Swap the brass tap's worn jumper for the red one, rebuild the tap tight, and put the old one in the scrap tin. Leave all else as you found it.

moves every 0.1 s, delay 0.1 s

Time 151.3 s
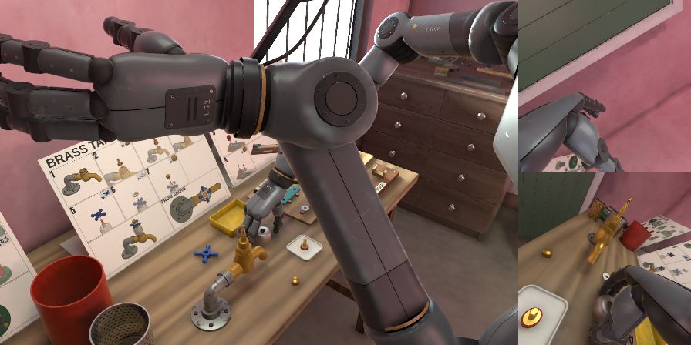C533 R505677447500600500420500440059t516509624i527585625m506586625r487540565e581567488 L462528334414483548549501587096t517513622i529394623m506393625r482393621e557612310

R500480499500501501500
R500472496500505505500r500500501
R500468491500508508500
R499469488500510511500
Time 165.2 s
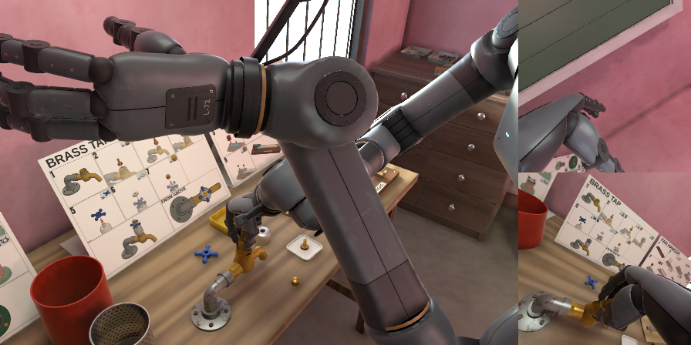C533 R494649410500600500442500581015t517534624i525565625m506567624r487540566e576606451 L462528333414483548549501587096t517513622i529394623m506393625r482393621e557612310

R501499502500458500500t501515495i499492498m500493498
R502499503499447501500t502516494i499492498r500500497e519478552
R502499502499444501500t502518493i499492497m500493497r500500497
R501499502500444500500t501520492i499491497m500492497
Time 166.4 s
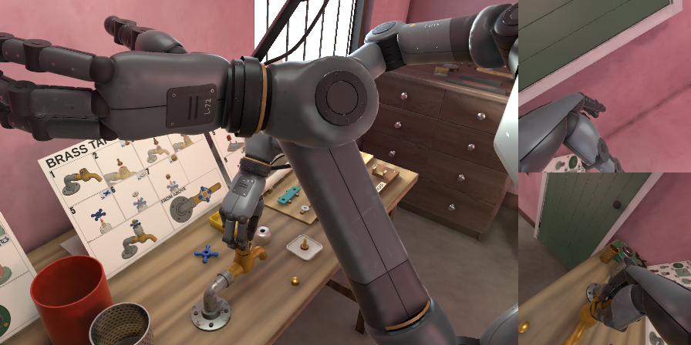C533 R495649412500600501460501408011t518536623i525562624m506565624r487542557e572570481 L463528333414483548549501587096t517513622i529394623m506393625r482393621e557612310

R497500499499458499500
R497500499499452499500
R498500498500446500500
R498500497500444500500
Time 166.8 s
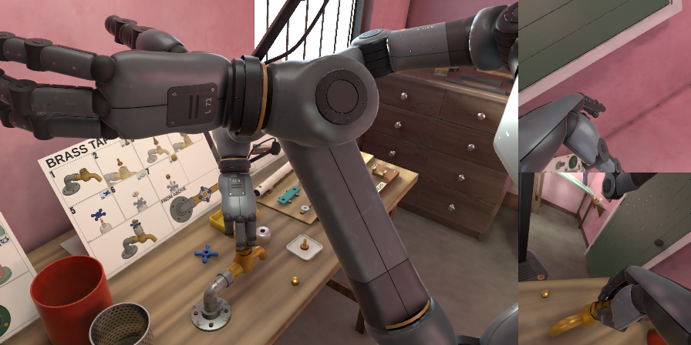C533 R495649413499600501529501404011t518536623i525562624m506565624r487542556e560573468 L463528334414483548549501587096t517513622i529394623m506393625r482393621e557612310

R498500497500444499500t500514495i500493498m500494498e465497447
R499500496500444500500t500504499i500498500m500498500
R500500496501454500500t500499500i500501500m500501500
R501500496501495499500t500499500i500502500m500502500
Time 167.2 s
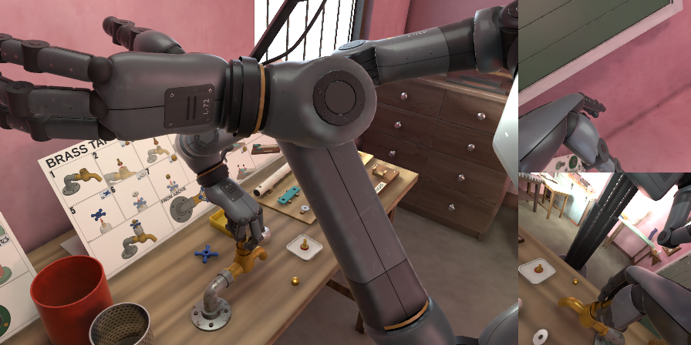C533 R494648412499600499584500446013t518534623i525563624m506565624r487542556e550572452 L462528334414483548549501587096t517513622i529394623m506393625r482393621e557611310

R502501497500534499500t499499500i500502500m500503500e513501529
R502500499500552500500t498500499i500503500m500503500
R502500500499555500500t499495499i501506500m500506500r500499502
R503499500499556500500t499492499m500504500r500499505
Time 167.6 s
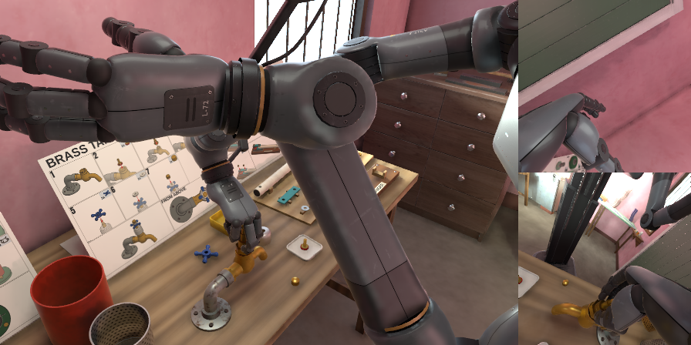C533 R494649412500600501541501409022t517530623i525567624m506570624r487542557e557573464 L462528334414483549549501587096t517513622i529394623m506393625r482393621e557612310

R502499499499554500500t499492500i500503500m500502501r500500506e535493543
R501499498499548500500t500496500m500498500r500499506
R501500499499543500500m500498500r500499505
R501500499499540500500r500499504e523496519
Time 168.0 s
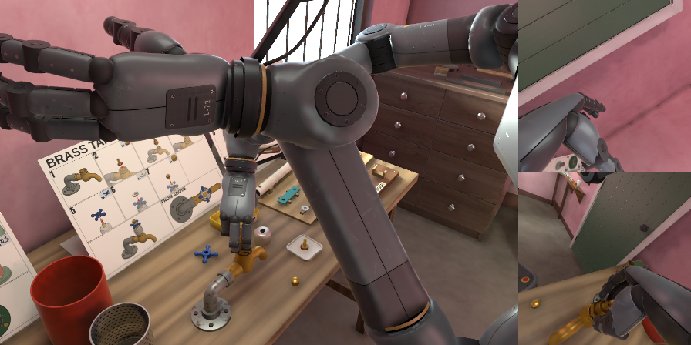C533 R495649412501600501477501403031t517523623i526570624m506571624r487541563e567570477 L462528333414483549549501587096t517513622i529394623m506393625r482393621e557612310

R502500498499538501500e526514513
R502500497499538501500e529531506
R501499498500540501500
R499499498500545501500
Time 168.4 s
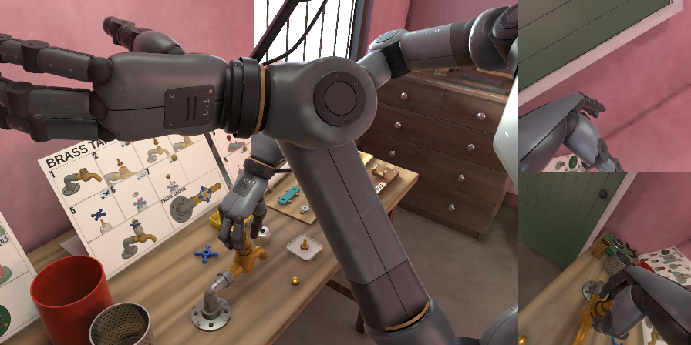C533 R495649411501600501422501437030t517523623i526570624m506570624r487540566e580579482 L462528334414483549549501587096t517513622i529394623m506393625r482393621e558611310

R498500498500550501500
R498500499500554501500
R498499499501555501500t500502500i500497500m500497500
R498500500501556500500t500503500i500496500m500496500
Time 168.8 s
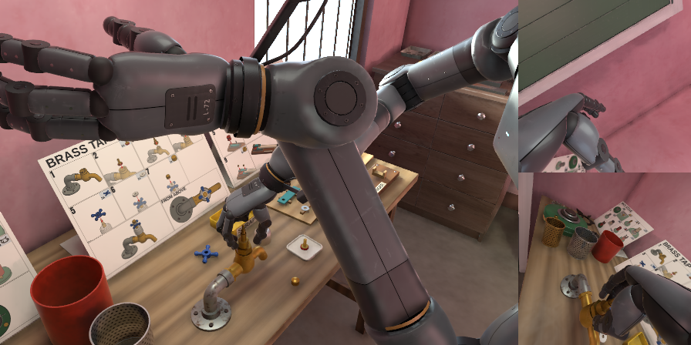C533 R495649411501600499400501498030t517523623i526570624m506570624r487540566e585593476 L462528334414483549549501587096t517513622i529394623m506393625r482393621e558611310

R498500499501556500500i500496500m500496500e484529453
R498500499501556500500t499503500i500496500m500496500
R498499499502550500500i500496500m500496500
R500500499502529500500t500503500i500496500m500496500
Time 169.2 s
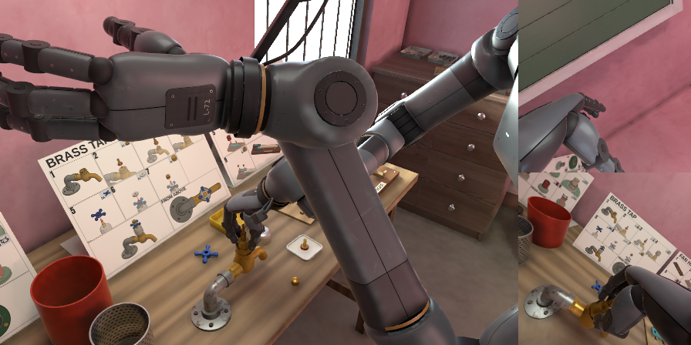C533 R494649411500600499430501572022t517527623i525565624m506565624r487540566e580606457 L462528334414483548549501587096t517513622i529394623m506393625r482393621e557612310

Rt500503501i500495500m500501500
Ri500501500
Rt500503501i500501500
Rt500505500
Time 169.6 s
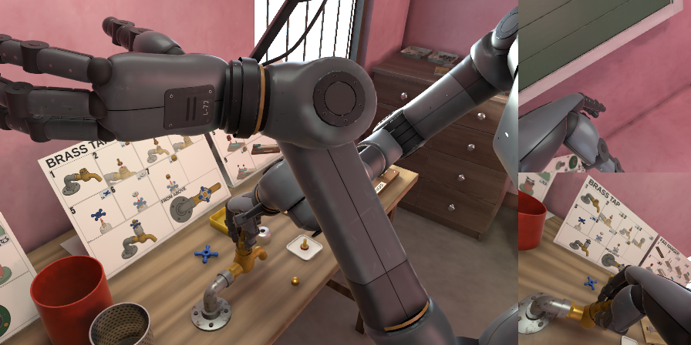C533 R494649411499600500443500582018t517530624i525564625m506566625r487540566e578608449 L462528334414483548549501587096t517513622i529394623m506393625r482393621e557612310

Rt500506500
R501499500500488500500t500506500e503495515
R501499501500466500500t501505498i500496499m500497499
R501500502500450500500t502513495i499491497m500493497r500500498
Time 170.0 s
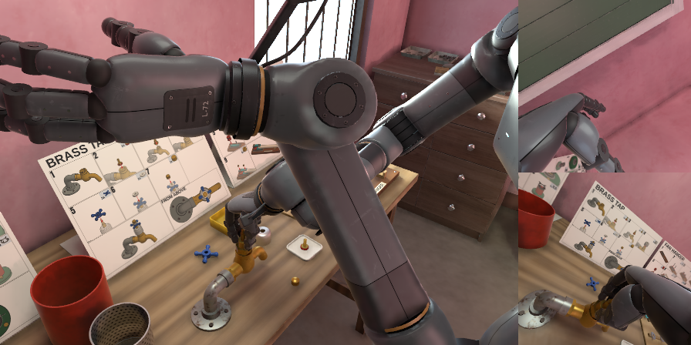C533 R494649410500600500426500567015t517534624i525564625m506566625r487540566e580606456 L462528333414483548549501587096t517513622i529394623m506393625r482393621e558611310

R502500502500445500500t502521491i499488496m500489496r500500497e518476550
R502499502500444500500t501523491m500490496
R501499502499444500500r500500497
R501499502499446500500t500521492i499489497r500500497e500460535
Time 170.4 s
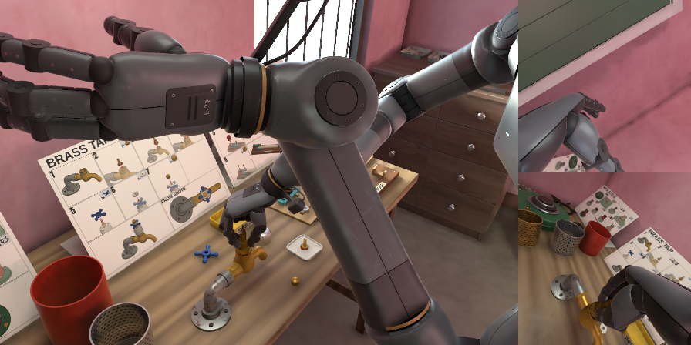C533 R495649411501600501400501501011t518535623i525562624m506565624r487540564e584598471 L462528334414483549549501587096t517513622i529394623m506393625r482393621e558611310

R501499501499448500500
R500499501499451500500m500489496r500500497
R499500502499455500500
R499500502500459500500
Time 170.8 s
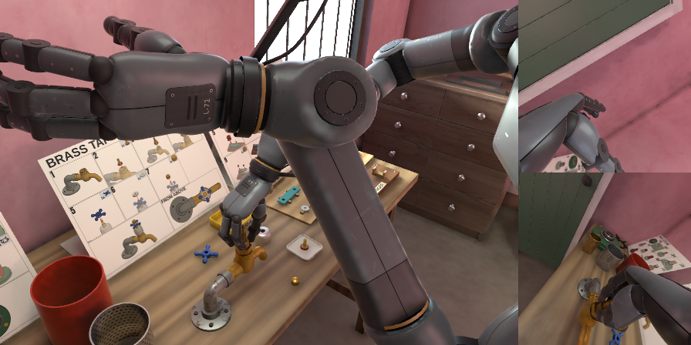C533 R495649412500600501432501427011t517535623i525561624m506565624r487540560e578576483 L462528334414483549549501587096t517513622i529394623m506393625r482393621e557612310

R498500502500460500500r500501498
R498500501500459500500
R498500500499457500500
R497500500499452500500r500501499
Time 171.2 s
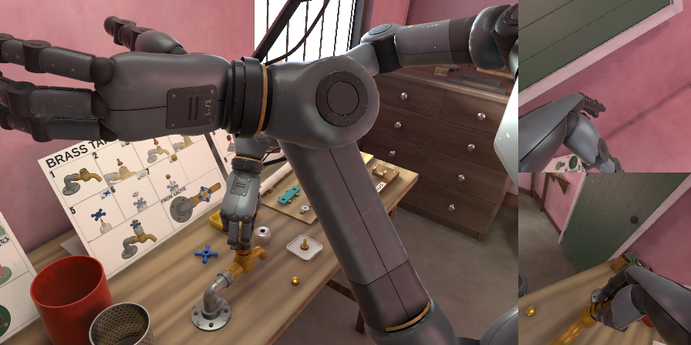C533 R495648412500600501478501403011t517535623i525561624m506565624r487541558e571571480 L463528333414483548549501587096t517513622i529394623m506393625r482393621e557612310

R497500499500447500500
R497500498501445500500
R498500497501444500500t501517494i499492497m500491497r500501499
R498500497500443499500t500507498i500497499m500497499r500500499e467493444
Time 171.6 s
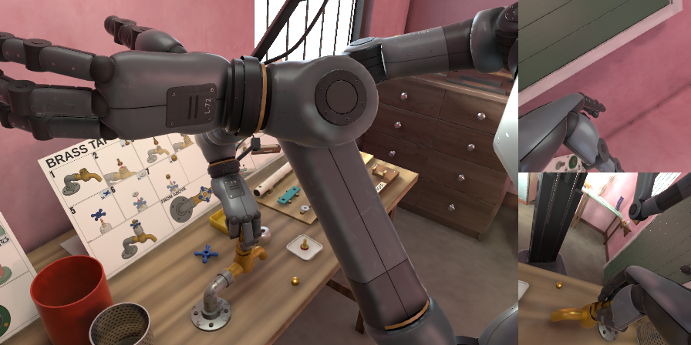C533 R495648413499600500553501415011t517535623i525561624m506565624r487542557e558574465 L462528334414483548549501587096t517513622i529394623m506393625r482393621e557612310

R499500497500449499500t499500500i500501500m500501500r500499500
R500500496501485500500t500499500i500502500m500502500r500499501
R501500497501528500500t499499500i500502500m500502500
R502500499500550500500t499499499i500502500m500503500e523504545
